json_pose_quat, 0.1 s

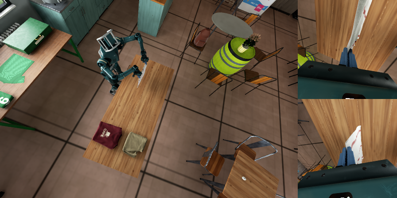R 543 -135 1138, 34 0 -94, -94 1 -34, 3. L 546 133 1136, 33 0 -94, -94 0 -33, 2. Base. Camera 772 -1033 2724, 1 37 -93, 93 34 15
{"right": {"position": [0.543, -0.135, 1.138], "rotation": [0.122, -0.694, 0.700, -0.119], "gripper": 0.003}, "left": {"position": [0.546, 0.133, 1.136], "rotation": [0.117, -0.698, 0.697, -0.117], "gripper": 0.002}, "base": [0.000, 0.000, 0.000]}

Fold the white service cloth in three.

{"right": {"position": [0.543, -0.136, 1.138], "rotation": [0.122, -0.693, 0.700, -0.121], "gripper": 0.000}, "left": {"rotation": [0.118, -0.698, 0.697, -0.117], "gripper": 0.001}, "base": [-0.005, 0.002, 0.000]}
